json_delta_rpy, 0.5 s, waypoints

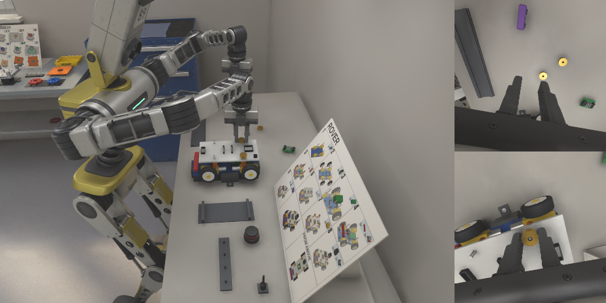R 409 130 107, 0 -1 -100, 98 22 0, 24. L 329 360 181, 0 0 -100, 100 1 0, 26. Base. Camera 665 -789 753, -26 76 -59, 95 30 -3

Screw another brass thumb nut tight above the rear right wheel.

{"right": {"position": {"x": 1.0, "y": 0.6, "z": -1.2}, "rotation": {"roll": 0.4, "pitch": -0.1, "yaw": -67.4}, "grip": 0.00}, "left": {"position": {"x": 0.5, "y": 0.3, "z": 0.3}}, "base": {"forward": 0.0, "left": 0.1, "turn_left": 0.0}}
